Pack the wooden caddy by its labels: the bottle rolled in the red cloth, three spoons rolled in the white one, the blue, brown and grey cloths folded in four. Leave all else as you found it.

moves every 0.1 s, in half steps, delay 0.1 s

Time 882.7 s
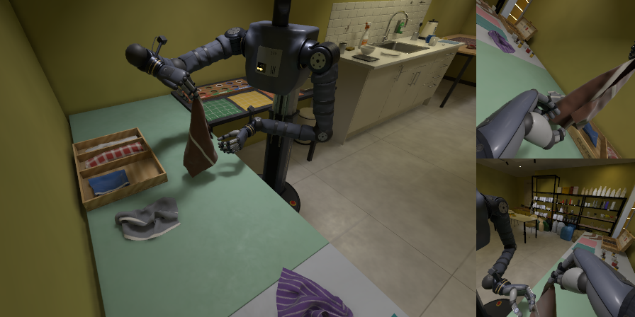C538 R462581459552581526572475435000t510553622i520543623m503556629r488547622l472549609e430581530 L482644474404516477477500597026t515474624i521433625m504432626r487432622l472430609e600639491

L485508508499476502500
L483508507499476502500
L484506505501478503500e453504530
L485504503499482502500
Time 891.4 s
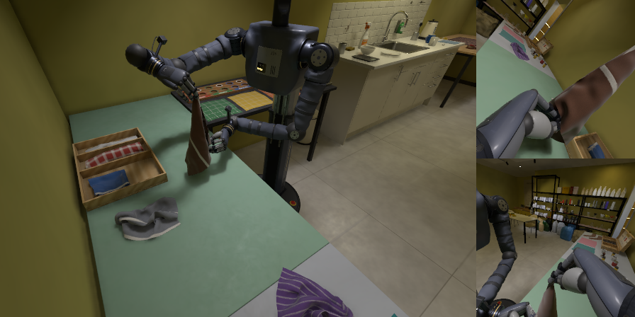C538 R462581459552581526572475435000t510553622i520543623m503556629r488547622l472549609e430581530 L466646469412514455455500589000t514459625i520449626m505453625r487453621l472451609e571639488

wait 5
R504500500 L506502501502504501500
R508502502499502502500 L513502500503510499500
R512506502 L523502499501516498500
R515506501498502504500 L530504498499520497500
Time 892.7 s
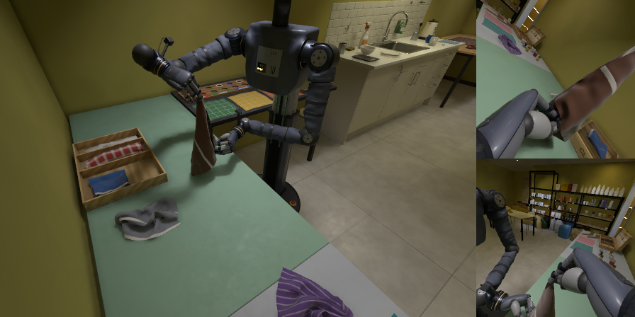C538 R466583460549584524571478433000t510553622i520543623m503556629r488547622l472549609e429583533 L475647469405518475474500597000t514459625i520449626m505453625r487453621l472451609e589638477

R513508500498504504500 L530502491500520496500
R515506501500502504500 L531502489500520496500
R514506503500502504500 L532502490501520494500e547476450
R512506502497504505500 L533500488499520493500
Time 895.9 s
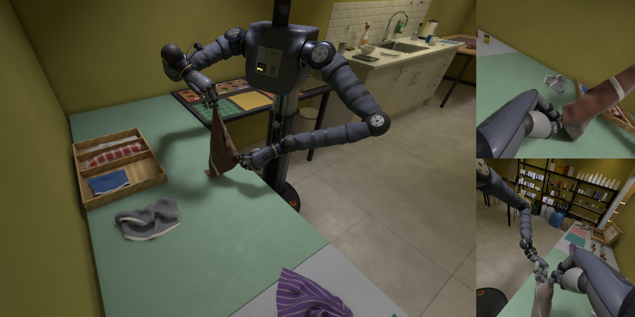C538 R481591461536592515566486426000t510553622i520543623m503556629r488547622l472549609e428587538 L505648448422545543548500588000t514459625i520449626m505453626r487453621l472451609e627598438

R512506502498504504500 L510496460493520492500
R514508503498504504500 L506494458493522492500
R514508503499504506500 L503492459494522490500
R512506502 L501492460494520490500
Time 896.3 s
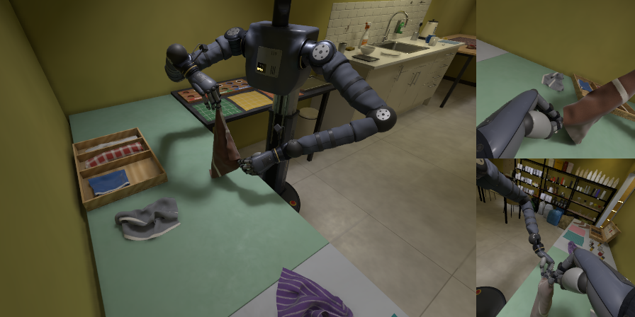C538 R484593462532594513564488424000t510553622i520543623m503556629r488547622l472549609e428587539 L507647439433552552561500579000t514458625i520449626m505453626r487453621l472451609e626590433

R513506500500502504500 L497492462493520492500t504473488
R515506501499504506500 L496494464491520491500
R515506501497504505500 L494492463491520491500
R514506503498504504500 L490490463490520493500e477484483
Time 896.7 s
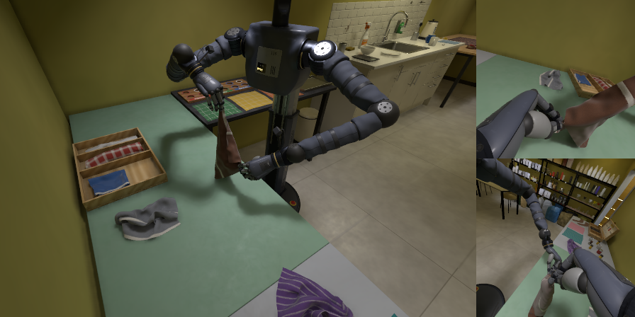C538 R487594462529595511562490422000t510553622i520543623m503556629r488547622l472549609e428587538 L507646431445559558573500569000t514458625i520449626m505452626r487453621l472451609e622583428

R514508503500502504500 L485490463490522493500e473494486
R512508502500502504500 L482490461490520493500
R512506502497504505500 L477488463490520493500
R514506503497504505500 L475488466489520492500
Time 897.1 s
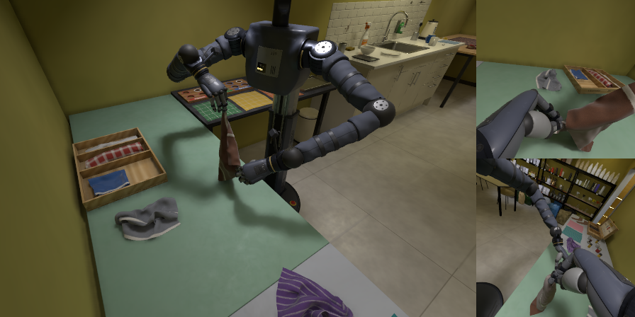C538 R490596462526596510561492421000t510553622i520543623m503556629r488547622l472549609e428587538 L503644423458566562583500556000t514459625i520449626m505452626r487453621l472451609e615582424

R514506503498504504500 L473488470489520492500
R514506503498502504500 L472486476489520494500
R512508502500502504500 L468486479488520496500
R513508500500504504500 L466486482487518495500
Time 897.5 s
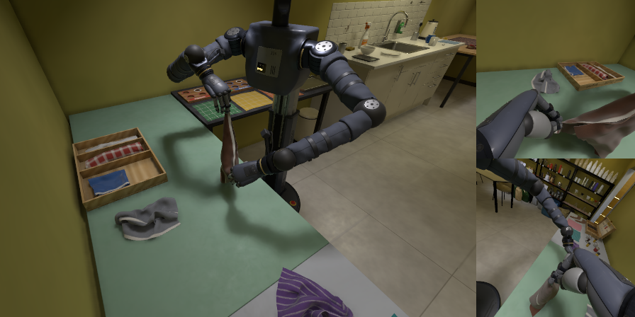C538 R493598463522597508559493420000t510553622i520543623m503556629r488547622l472549609e429588538 L496641417472574561591501541000t514459625i520449626m505452626r487453621l472451609e604581421

R513506500498504504500 L464484483487518495500
R514506503497502505500 L463484485487520495500
R514506503500502504500 L462484487487520495500
R512506502500504504500 L464482488487518495500e446482492
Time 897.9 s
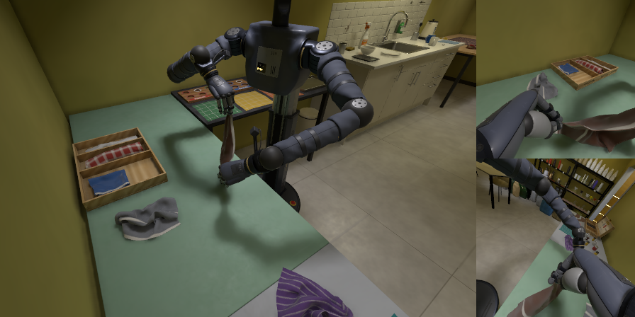C538 R495599463520598507558494419000t510553622i520543623m503556629r488547622l472549609e429588537 L490639414482580557596501529000t514459625i520449626m505452626r487453621l472451609e593580419

R512506502498504504500 L464480488488518496500
R512506502497502505500 L466482491488518498500
R512506502500502504500e501494494 L467482494488518498500
R514506503500504504500e501494494 L468482497488518498500
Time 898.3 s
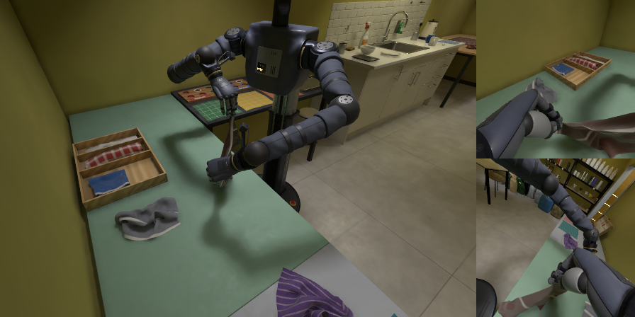C538 R498601463516599506556496417000t510553622i520543623m503556629r488547622l472549609e430587536 L481634411493586551599500513000t514459625i520449626m505452626r487453621l472451609e581576419

R512506502498504504500e503498495 L468482501485518499500
R512506502498502504500 L466480505485518499500
R512506502498502504500 L464478508487518500500
R512506502498502504500 L465478511487518500500
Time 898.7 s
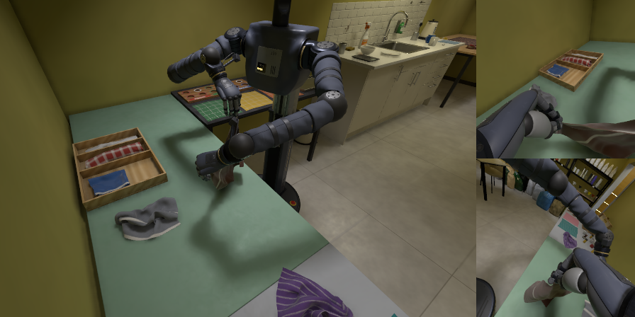C538 R501602463514599504554496416000t510553622i520543623m503556629r488547622l472549609e430587534 L475631412499590543600501501000t514459625i520450626m505453626r487453621l472451609e571573419

R511506501500502504500 L467480512487518500500
R511504501500504504500 L468480513488516501500
R511504501498502504500 L475484514490514502500
R508504502499502502500 L481488510493510501500
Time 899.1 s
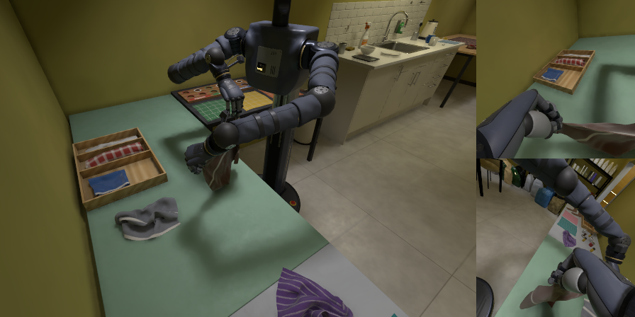C538 R503603464511599503553497415000t510553622i520543623m503556629r488547622l472549609e431587533 L468626414504594534599500487000t514459625i520450625m505453626r487453621l472451609e563571421

R504502500499502502500 L487490507496506500500
L494494503
hold
hold
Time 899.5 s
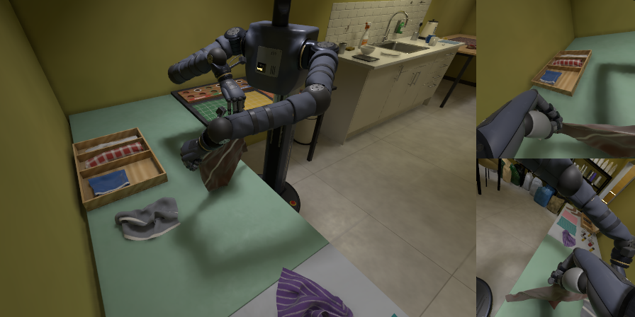C538 R503603463510599503552497415000t510553622i520543623m503556629r488547622l472549609e431587532 L467625415505595532599500486000t514459625i520450625m505453626r487453621l472451609e561570422

hold
hold
hold
hold
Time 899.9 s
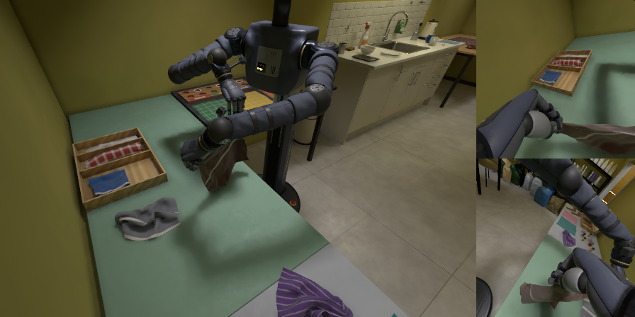C538 R503603463510599503552497415000t510553622i520543623m503556629r488547622l472549609e431587532 L467625415505595532599500486000t514459625i520450625m505453626r487453621l472451609e561570422

hold
hold
hold
hold
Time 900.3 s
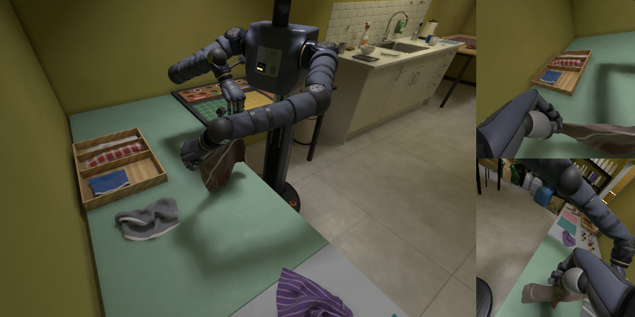C538 R503603463510599503552497415000t510553622i520543623m503556629r488547622l472549609e431587532 L467625415505595532599500486000t514459625i520450625m505453626r487453621l472451609e561570422

hold
hold
hold
hold
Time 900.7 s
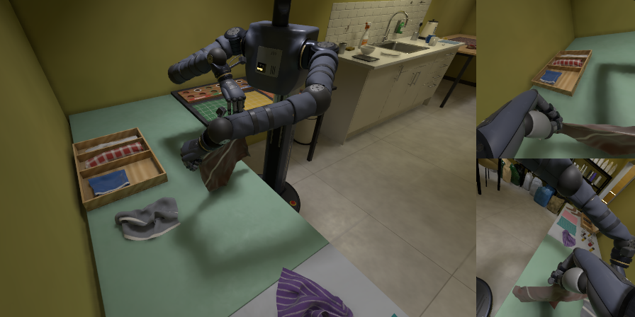C538 R503603463510599503552497415000t510553622i520543623m503556629r488547622l472549609e431587532 L467625415505595532599500486000t514459625i520450625m505453626r487453621l472451609e561570422

hold
hold
hold
hold
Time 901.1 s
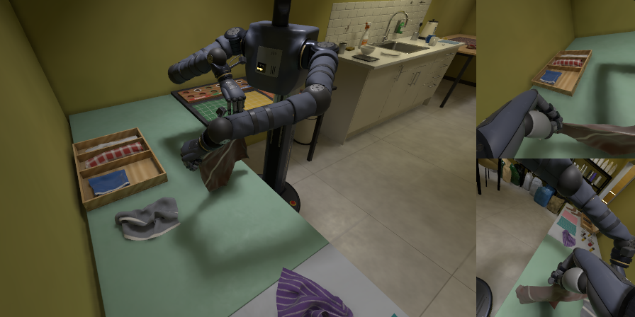C538 R503603463510599503552497415000t510553622i520543623m503556629r488547622l472549609e431587532 L467625415505595532599500486000t514459625i520450625m505453626r487453621l472451609e561570422

hold
hold
hold
hold
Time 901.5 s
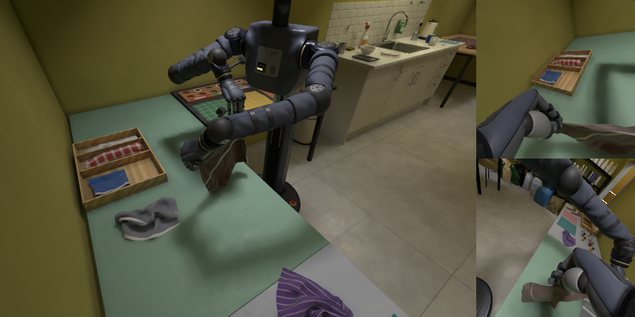C538 R503603463510599503552497415000t510553622i520543623m503556629r488547622l472549609e431587532 L467625415505595532599500486000t514459625i520450625m505453626r487453621l472451609e561570422

hold
hold
hold
hold
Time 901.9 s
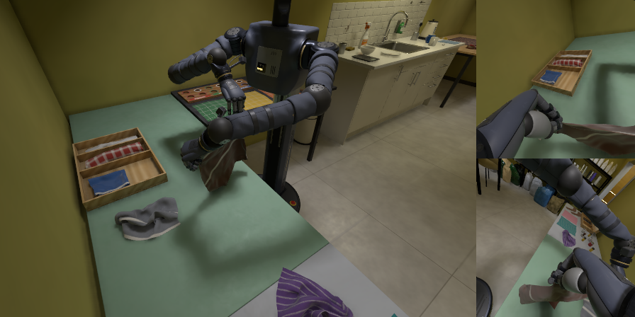C538 R503603463510599503552497415000t510553622i520543623m503556629r488547622l472549609e431587532 L467625415505595532599500486000t514459625i520450625m505453626r487453621l472451609e561570422

hold
hold
hold
hold
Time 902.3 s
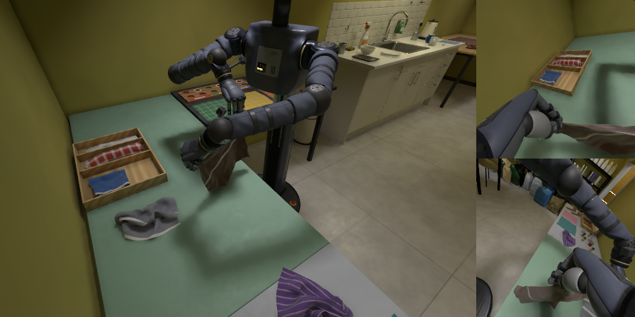C538 R503603463510599503552497415000t510553622i520543623m503556629r488547622l472549609e431587532 L467625415505595532599500486000t514459625i520450625m505453626r487453621l472451609e561570422

hold
hold
hold
hold
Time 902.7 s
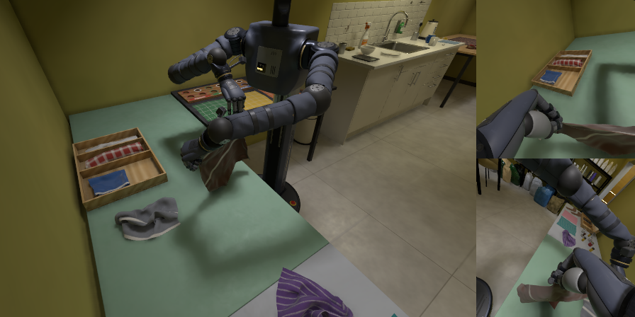C538 R503603463510599503552497415000t510553622i520543623m503556629r488547622l472549609e431587532 L467625415505595532599500486000t514459625i520450625m505453626r487453621l472451609e561570422

hold
hold
hold
hold
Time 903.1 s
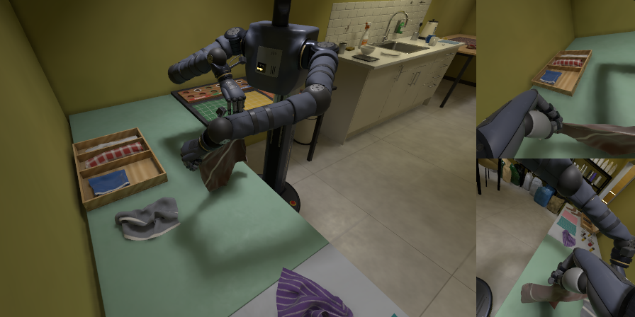C538 R503603463510599503552497415000t510553622i520543623m503556629r488547622l472549609e431587532 L467625415505595532599500486000t514459625i520450625m505453626r487453621l472451609e561570422

hold
R504500502 L495496504497504501500
R505502503499500502500 L489492508495506502500
R506504501 L485486512493510501500
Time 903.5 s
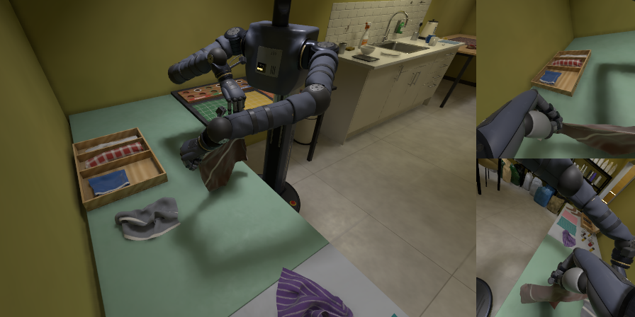C538 R504604464510600503552497415000t510553622i520543623m503556629r488547622l472549609e431587532 L466625415505595530599500483000t514459625i520450625m505453626r487453621l472451609e560570422

R508504502500502504500 L482484518492512503500
R508504502 L479482518489512503500e480480503
R508504502498502504500 L483480516489514503500
R510504503498502504500 L484480517490514502500
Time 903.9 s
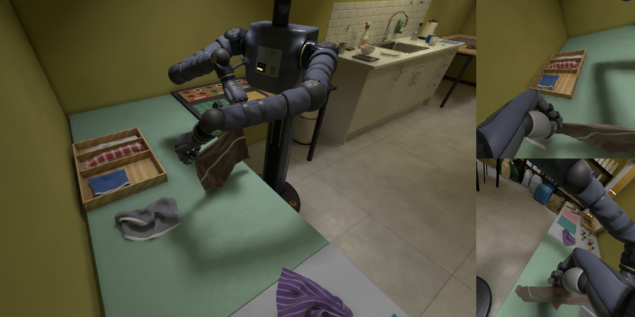C538 R505605464507600502551498414000t510553622i520543623m503556629r488547622l472549609e432588531 L462621419506597523596501474000t514459625i520450625m505453626r487453621l472451609e556566423

R511504501 L484482517490512502500
R509504500501502503500 L487482516491512504500
R508504502500502504500 L490482515491514504500
R511504501496502507500 L490480515489514503500
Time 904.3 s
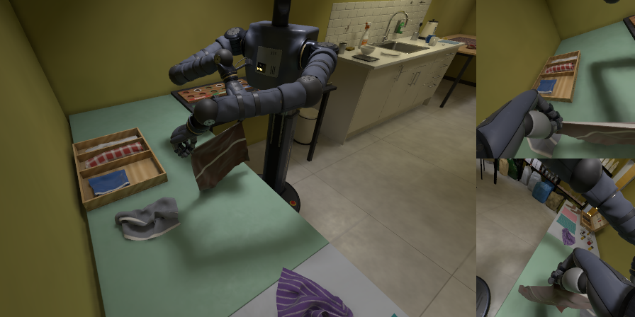C538 R508606464504600501549499413000t510553622i520543623m503556629r488547622l472549609e433587529 L458617422505599514593500463000t514459625i520450625m505453626r487453621l472451609e554564424

R512504502494502511500 L491480518491514504500
R512504504494502512500 L493480517491516504500
R510504503494502512500 L494480515491516504500
R510504503494502512500 L493480514493516505500
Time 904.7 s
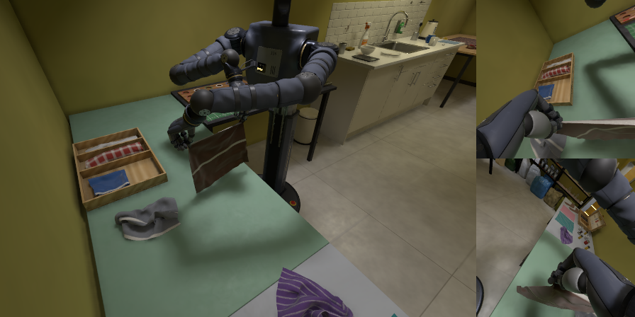C538 R509607464496600497548500412000t510553622i520543623m503556629r488547622l472549609e435587526 L457613425503600507589500454000t514459625i520450625m505453626r487453621l472451609e552561424

R512504502494502512500 L494482515493516505500
R511504501494502511500 L497484514492514503500
R508504502495502509500 L499484511494512503500
R505502503496500507500 L498488508495508504500
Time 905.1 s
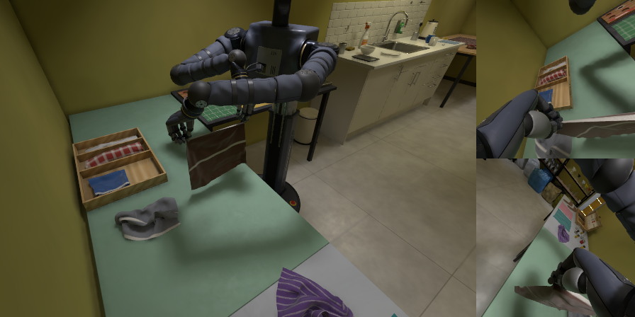C538 R511608464487599493547500412000t509553622i520543623m503556629r488547622l472549609e437586523 L456609428501600502583500444000t514459625i520450625m505453626r487453621l472451609e551560425

R505502503499500506500 L500492504496506503500
L499496502
hold
hold
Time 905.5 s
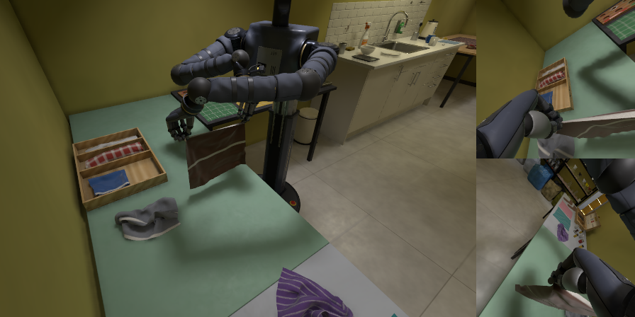C538 R511608465485599492547501412000t509553622i520543623m503556629r488547622l472549609e437585521 L456608428500600500582500442000t514459625i520450625m505453626r487453621l472451609e551559425

hold
hold
hold
hold
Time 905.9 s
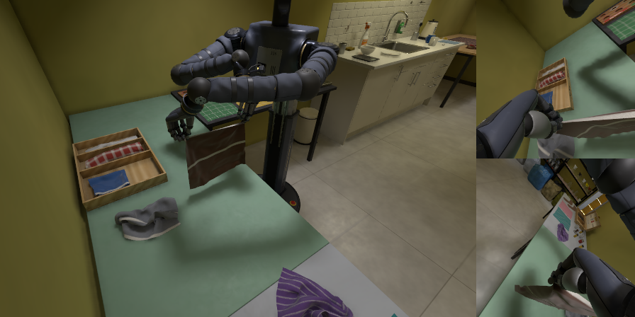C538 R511608465485599492547501412000t509553622i520543623m503556629r488547622l472549609e437585521 L456608428500600500582500442000t514459625i520450625m505453626r487453621l472451609e551559425

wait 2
R500502500
R500504500 L501498503
R500508500
R498510499497500501500
R497510501 L501500503
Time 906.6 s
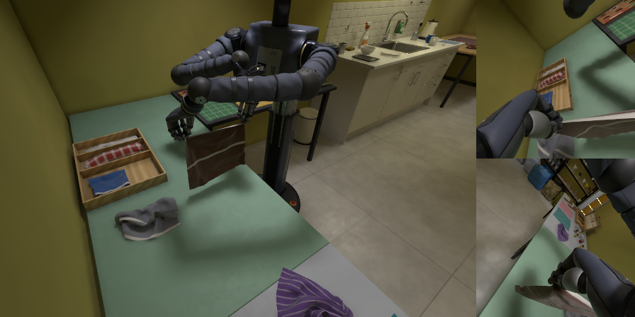C538 R511609464484598492547500412000t509553622i520543623m503556629r488547622l472549609e437586522 L456608429500600500582500442000t514459625i520450625m505453626r487453621l472451609e552559424

R497508501
R500506500
R500504500
hold
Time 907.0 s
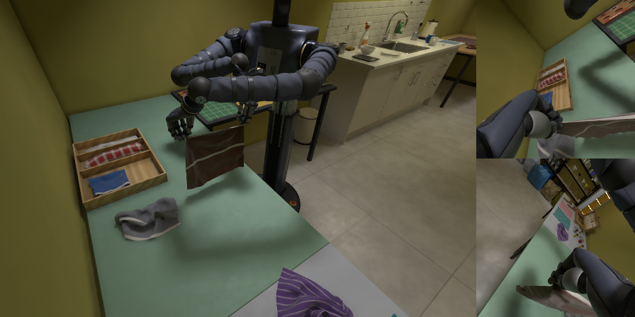C538 R511611464484598491547500412000t509553622i520543623m503556629r488547622l472549609e437587523 L456608429500600500582500442000t514459625i520450625m505453626r487453621l472451609e552559424

hold
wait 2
R500506500 L502506501
R500518500e497514501 L502518501e500510500
R500528500e498526499 L500528500e497522501
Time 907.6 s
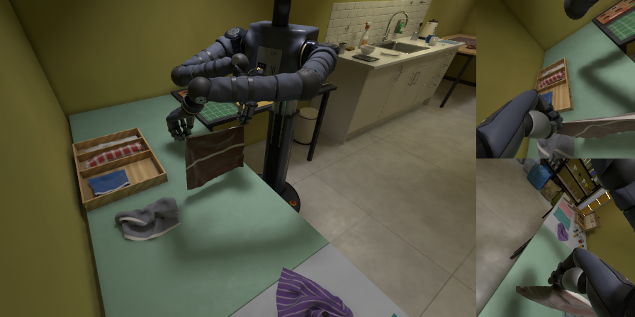C538 R511613464484598491547500412000t510553622i520543623m503556629r488547622l472549609e437588523 L456610429500600500582500442000t514459625i520450625m505453626r487453621l472451609e552560424

R500528500e499530497 L498528499e497528501
R500516500 L500516500e498518499
hold
hold
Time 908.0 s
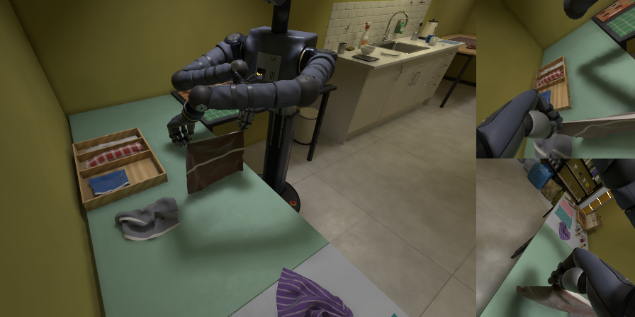C538 R511617464484598491547500412000t510553622i520543623m503556629r488547622l472549609e437592523 L456614429500600500582500442000t514459625i520450625m505453626r487453621l472451609e552564424

hold
hold
L498502499
hold
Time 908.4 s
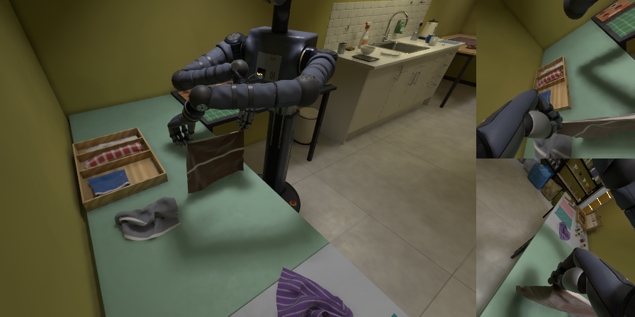C538 R511617464484598491547500412000t510553622i520543623m503556629r488547622l472549609e437592523 L456614429500600500582500442000t514459625i520450625m505453626r487453621l472451609e552564424

L499500502
R497502505 L496500507498500499500
R492504511499500497500 L494502512
R488508519497500496500 L488506519498500499500
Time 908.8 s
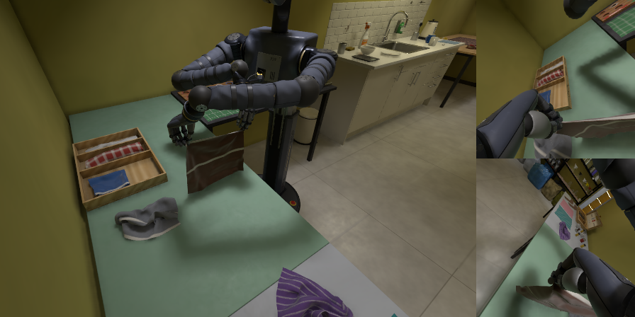C538 R510617465484598491547500412000t510553622i520543623m503556629r488547622l472549609e436593525 L455614430500600499582500442000t514459625i520450625m505453626r487453621l472451609e551564425

R483510523495500497500 L486508522497500496500
R484510526495500497500 L485510524
R485512524497500496500 L483510523496500498500
R486512522497500496500 L485512524496498498500
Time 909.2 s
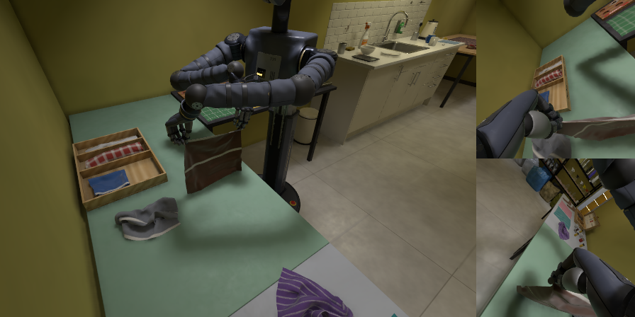C538 R507619470487598488547496412000t510553622i520543623m503556629r488547622l472549609e432596533 L452616435502600498582497442000t514459625i520450625m505453626r487453621l472451609e547564427

R484512521496500498500 L486510522496500498500
R486514522496500498500 L486510522496500498500
R486514522496500498500 L486512522
R486516522 L486514522
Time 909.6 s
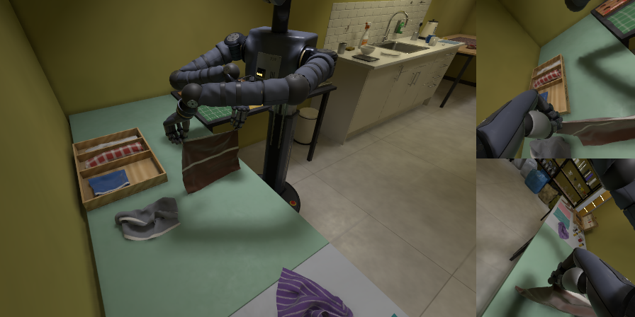C538 R504622475489598486547492412000t510553622i520543623m503556629r488547622l472549609e429598542 L449619439504600495582494443000t514459625i520450625m505453626r487453621l472451609e544565429

R487516520 L488516519
R487518520 L488516519
R488518519 L487518520
R487518520 L488520519e486502509
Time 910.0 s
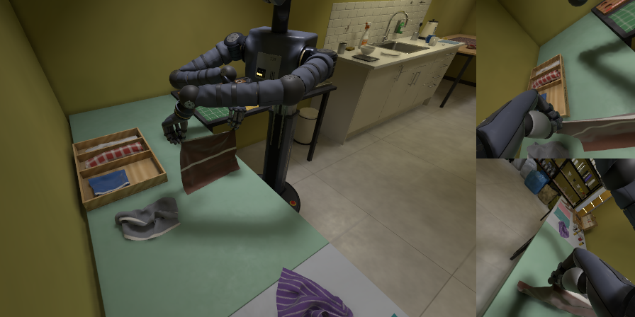C538 R501627480489598485547492412000t510553622i520543623m503556629r488547622l472549609e427600549 L446623444504600495582494443000t514459625i520450625m505453626r487453621l472451609e541567431

R487518520 L488520519
R488520519 L488518519
R490522520 L488520519
R490520520 L490522520
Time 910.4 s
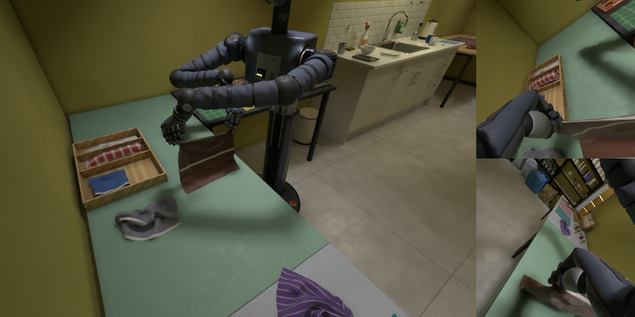C538 R498631483489598485547492412000t510553622i520543623m503556629r488547622l472549609e426601557 L443627448504600495582494443000t514459625i520450625m505453626r487453621l472451609e538568433

R488520519 L490520520
R489520517 L488518519
R488520519 L488520519
R488520519 L488522519
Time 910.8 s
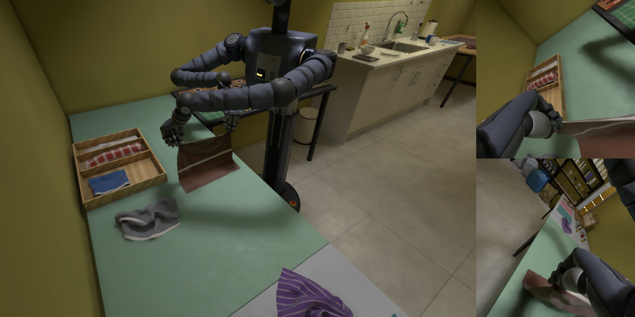C538 R496635487489598485547492412000t510553622i520543623m503556629r488547622l472549609e425601565 L441631452504600495582494443000t514459625i520450625m505453626r487453621l472451609e535571435

R489520517 L489520517
R491520518503500499500 L490518520
R488520519 L491520518
R488522519502500501500e499490531 L489520517502500501500
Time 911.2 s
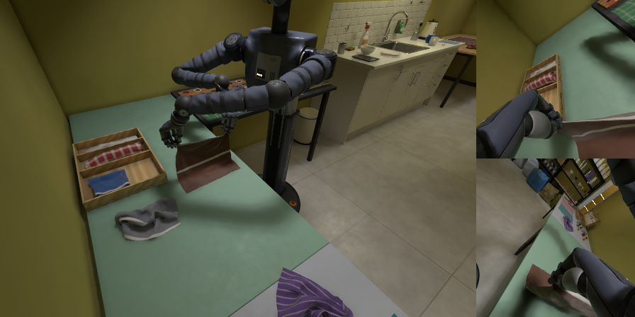C538 R493639491489598486547492412000t510553622i520543623m503556629r488547622l472549609e425601572 L438636456504600495582494443000t514459625i520450625m505453626r487453621l472451609e532574438

R489520517 L488520519
R489520517 L488520519
R490522520502500501500 L489522517e490524515
R490520520 L489518517e493524514
